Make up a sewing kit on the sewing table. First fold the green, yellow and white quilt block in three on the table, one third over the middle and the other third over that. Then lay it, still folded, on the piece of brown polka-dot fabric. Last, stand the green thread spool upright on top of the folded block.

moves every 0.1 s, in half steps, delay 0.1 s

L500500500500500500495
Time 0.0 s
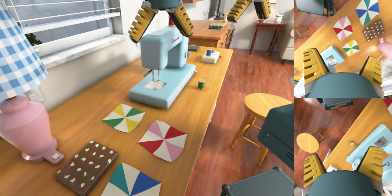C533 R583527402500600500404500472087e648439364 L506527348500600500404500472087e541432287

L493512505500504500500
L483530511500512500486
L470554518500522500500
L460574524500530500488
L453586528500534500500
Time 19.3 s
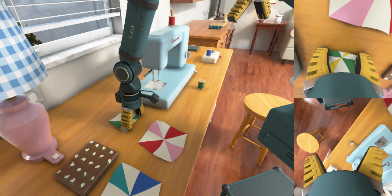C533 R583527402500600500404500472087e648439364 L482602367500600500456500410061e514476350

L500466500500506500500
L498476501500516500496
L496482501500526500500
L496486500500534500500
L497486499500538500496
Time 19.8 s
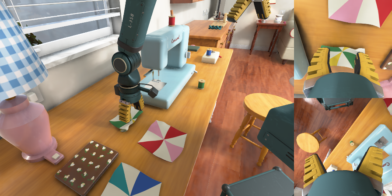C533 R583527402500600500404500472087e648439364 L482595367500600500445500417058e515471348

L496486500500538500494
L494486502500538500500
L494488500500538500496
L494490500500536500500
L492488501500538500496
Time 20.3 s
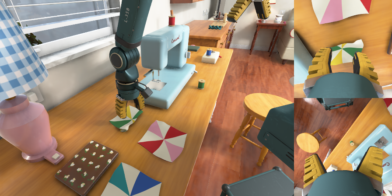C533 R583527402500600500404500472087e648439364 L481591367500600500420500440051e514469344

L492490501500536500500
L491490499500538500496
L491492499500538500500
L489490500500538500496
L489492500500536500500
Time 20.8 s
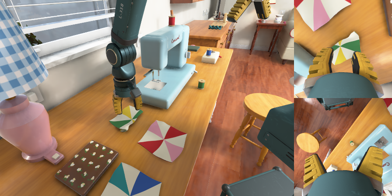C533 R583527402500600500404500472087e648439364 L478589367500600500404500471044e512467340

L490492502500536500496
L489494500500536500500
L490492502500538500496
L487492500500538500500
L488492502500536500496
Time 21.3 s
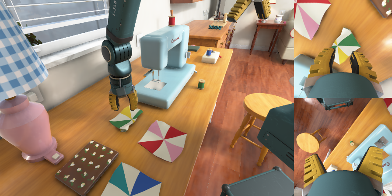C533 R583527402500600500404500472087e648439364 L475587367500600500400500504039e509467336

L487492500500538500500
L489492500500538500496
L489492500500538500500
L489494500500534500500
L494496500500522500500
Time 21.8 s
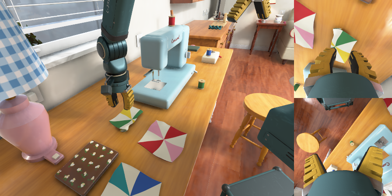C533 R583527402500600500404500472087e648439364 L472585367500600500407500538034e507467332

hold
hold
hold
L505518509499502498500
L512536519496506495500
L516552524495508493500
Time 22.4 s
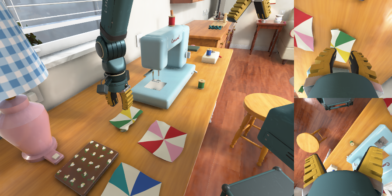C533 R583527402500600500404500472087e648439364 L472585368500600500410500544034e506468332

L516558524495508493500
L512554515
L505540509
L501526502
L500518500
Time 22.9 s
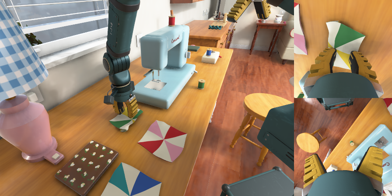C533 R583527402500600500404500472087e648439364 L475599373505600497413506548034e503479339

L500514500
L500512500
L500508500
hold
L502506499499500498497
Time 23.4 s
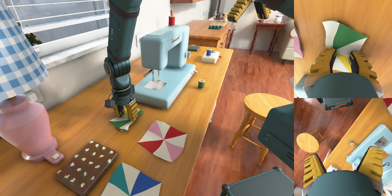C533 R583527402500600500404500472087e648439364 L475601373504600497413505548033e502482339

hold
hold
hold
hold
hold
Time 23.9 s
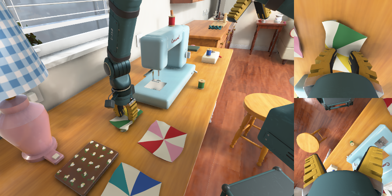C533 R583527402500600500404500472087e648439364 L475601373504600497413505548033e502482339

hold
L502508499499502498490
L502510499499502498490
L504508499499500498490
L504508499499500498490
L504508499499500498490
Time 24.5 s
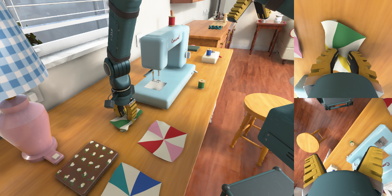C533 R583527402500600500404500472087e648439364 L475602373504600498413505549025e502482339

hold
L502508499497500499491
L501506497497500499491
L501506497499500498494
L501506497500500500495
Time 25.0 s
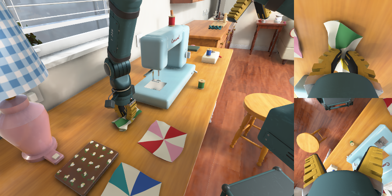C533 R583527402500600500404500472087e648439364 L475602373504600497413505549010e502482340

hold
hold
L502496499506500511500
L502488499513500523500
L500480500518500530500
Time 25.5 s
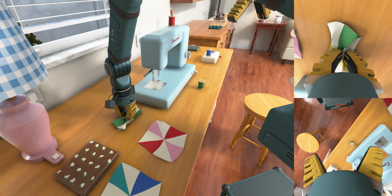C533 R583527402500600500404500472087e648439364 L475602373501600499413502549004e503481340

L500476500518500532500
L498476501518500532500
L499476503518500532500
L495478504518500532500
L491478505518500532500
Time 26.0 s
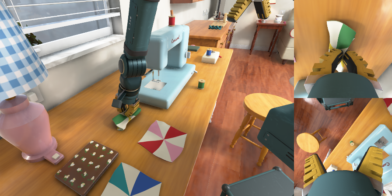C533 R583527402500600500404500472087e648439364 L475596373474595515417470547003e515472348

L486482508516500532500
L485484510517500534500
L483488511516500532500
L482490509518500532500e535534542
L481494512518500532500e527540539
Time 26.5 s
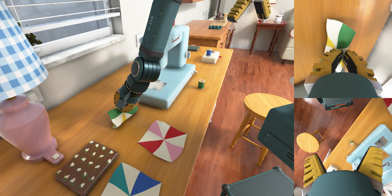C533 R583527402500600500404500472087e648439364 L472591375449581529430441540003e530474362

L481496512518500530500
L488498507510500522500
hold
L500500500
hold
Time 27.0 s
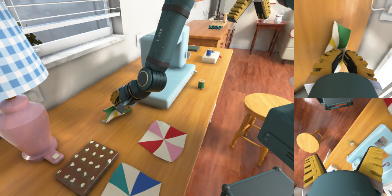C533 R583527402500600500404500472087e648439364 L468590377434565538444424532003e535482369

hold
L507502497503498503500
L514504492507498506500
L521508488508500510500
L524514484507500512500
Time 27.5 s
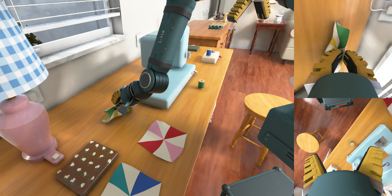C533 R583527402500600500404500472087e648439364 L469590377432563538445422530003e536483370

L527516486506500511500
L527518486505500509495
L527518486505500509500
L517512489
hold
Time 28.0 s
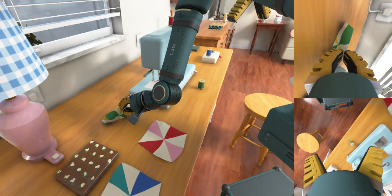C533 R583527402500600500404500472087e648439364 L476594373427554542452416526000e540492375

hold
L500500500
L509506495501500502500
L524516484502500506500
L533520479501500508500
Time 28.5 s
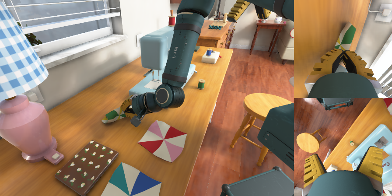C533 R583527402500600500404500472087e648439364 L477595372426553542454415525000e541493376

L530514484
L520506490
L511502494
hold
hold
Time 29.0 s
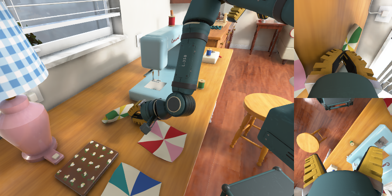C533 R583527402500600500404500472087e648439364 L484598368424550542457413525000e544498378

hold
L496488501491504488510
L494474502483510477512
L492466501478512470500
L492468501476512471517
L486468503476510471500
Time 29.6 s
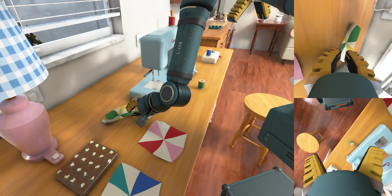C533 R583527402500600500404500472087e648439364 L483594368434563541447423535014e541487374

L481472505476510471504
L474476505476510471500
L472482506476512471505
L472488506476512471500
L468490506476510471504
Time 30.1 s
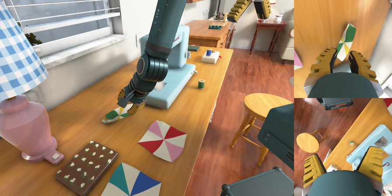C533 R583527402500600500404500472087e648439364 L478588370457585530435448555031e531468358

L468492506479510474500
L470490505481510477500
L470490505481510477504e414518398
L469488508479510474500
L471490507478510470504
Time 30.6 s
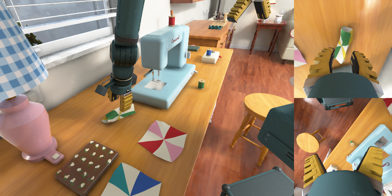C533 R583527402500600500404500472087e648439364 L469585371479597515432475569042e508465331

L471492507479510472500
L479496508483508479500
L493498505491504488500
L500500500
hold
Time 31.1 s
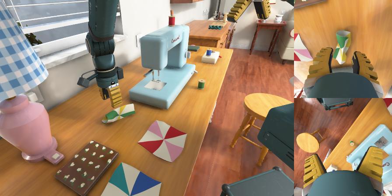C533 R583527402500600500404500472087e648438364 L463583373500600500434500576048e498474324

hold
L507518506500504500497
L515536511500508500500
L515554511500508500500
L509562507
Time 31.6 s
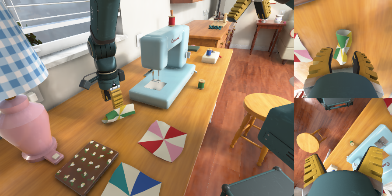C533 R583527402500600500404500472087e648438364 L465587374501600500437500577048e497477326

L505556502
L503540501
L500522500501502502500
hold
hold
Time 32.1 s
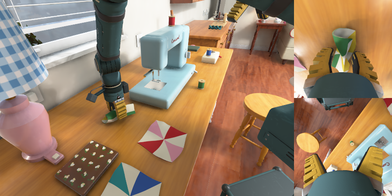C533 R583527402500600500404500472087e648438364 L466599375500600500438500579046e495485330

hold
L500500500500500500460
L500500500500500500460
L500500500500500500460
hold
L500500500500500500470
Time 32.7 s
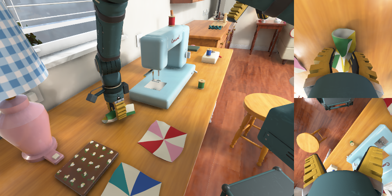C533 R583527402500600500404500472087e648438364 L466599375500600500439500579031e495485330

hold
hold
hold
hold
hold
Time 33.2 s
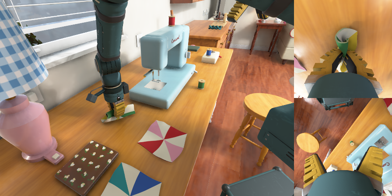C533 R583527402500600500404500472087e648439364 L466599375500600500439500579001e495485330

hold
hold
hold
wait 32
L501496502508498505500
L503492501515498511500
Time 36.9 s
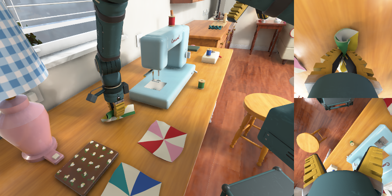C533 R583527402500600500404500472087e648438364 L466599375500600500439500579001e495485330

L502488499522500518500
L501488497525500521500
L502490495529500521500
L505492496530500523500
L507494495530500523500
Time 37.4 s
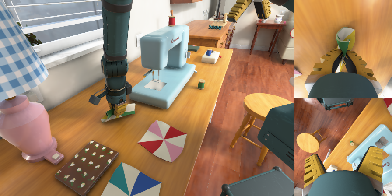C533 R583527402500600500404500472087e648439364 L466596374485597519440475576001e499476329

L507492495532500522500
L503496492532500522500
L503498492531500525500
L505500492531500525500
L507502491531500525500
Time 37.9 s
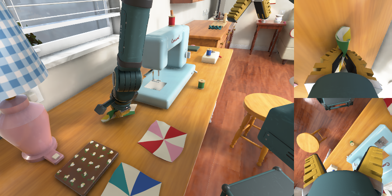C533 R583527402500600500404500472087e648439364 L468595372467583544448444565001e509474343

L507504489528500524500
L508508488527500522500
L510510488527500520500
L511510485524500519500
L511508485518500514500
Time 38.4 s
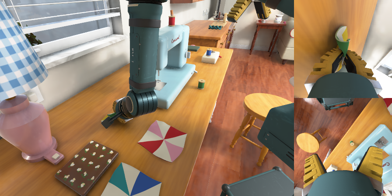C533 R583527402500600500404500472087e648438364 L470596370452561563462421548001e507483347

L511508485514500510500
L512508487508500505500
L511506485
hold
hold
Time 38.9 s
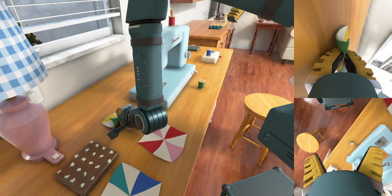C533 R583527402500600500404500472087e648438364 L473598366447550568469414539001e504490348

hold
hold
hold
hold
hold
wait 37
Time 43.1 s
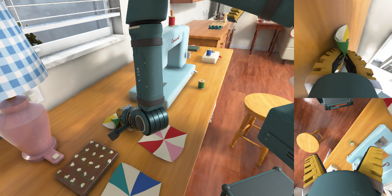C533 R583527402500600500404500472087e648438364 L473598365447550568469414539001e504491347

hold
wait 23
L501498497489500493500
L503496497477500485500
L505492496471500481500
L504490494470500477500
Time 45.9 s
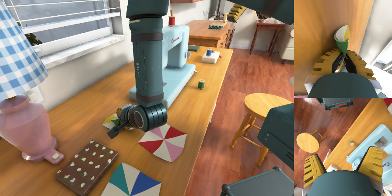C533 R583527402500600500404500472087e648439364 L474598365450558564465418546001e506487348

L504490494469498475500
L505492496469500475500
L505492496469500475500
L502492495469500475500
L502494495467500476500
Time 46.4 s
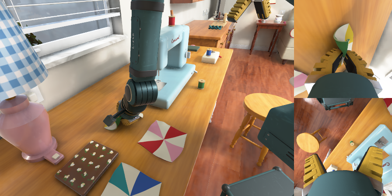C533 R583527402500600500404500472087e648439364 L475596364465582546450442564001e510473344

L504498494467500476500
L505498496469500475500
L502496495470500477500
L498494494468500478500
L499494496468500478500
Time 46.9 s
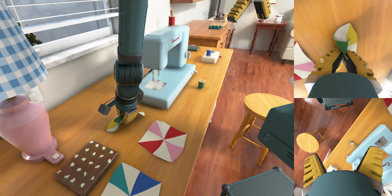C533 R583527402500600500404500472087e648438364 L476595362484597521440474576001e505469331

L501498497469500475500
L506502498469500475500
L503502497469500475500
L504500499469500475500
L500500500469500475500
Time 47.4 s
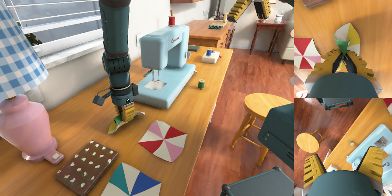C533 R583527402500600500404500472087e648438364 L476594362504600493439508578001e497476323

L501502502469500475500
L500504500469500475500
L499502503469500475500
L497502503469500475500
L496502506468500478500
